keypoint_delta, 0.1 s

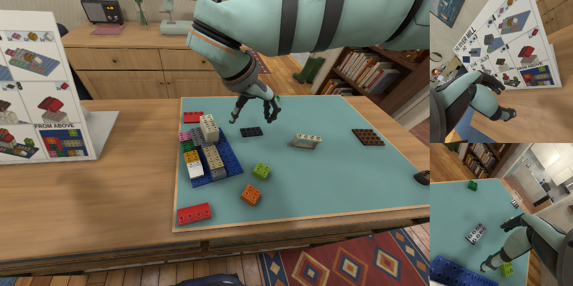R 100 248 287, 0 100 0, 98 0 17, 79, tips 13 -7 104, 17 85 106, 3 85 105. L -356 194 137, 0 100 0, 74 0 -67, 44, tips 12 -11 104, 18 -67 105, 3 -67 105. Base. Head -9 32. Camera 346, 4 77 64, 100 -5 0

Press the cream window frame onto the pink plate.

R542501499503501508497501492t500500500i500501500m500500500 L500500500503501497496500503t500500500i500500500m500500500 B500500500
